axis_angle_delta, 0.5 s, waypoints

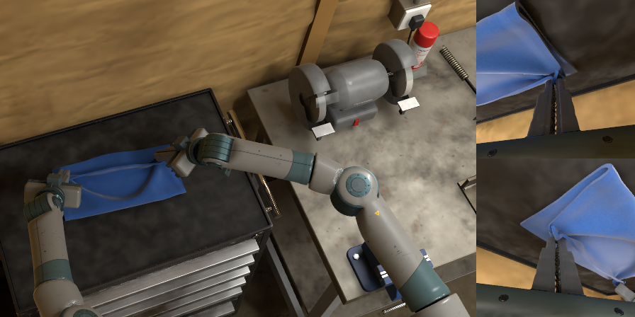R 839 189 1005, 50 37 -78, -59 81 0, 3. L 864 444 1006, 64 -30 -71, 42 91 0, 3. Camera -18 534 2753, 39 -27 -88, -37 -92 12

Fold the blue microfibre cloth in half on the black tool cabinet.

right position: 0.2 0.4 0.0; rotation: -0.21 0.62 0.76 0.1; gripper: 0.3
left position: -1.3 0.4 0.6; rotation: -0.13 0.12 -0.98 0.5; gripper: 0.0
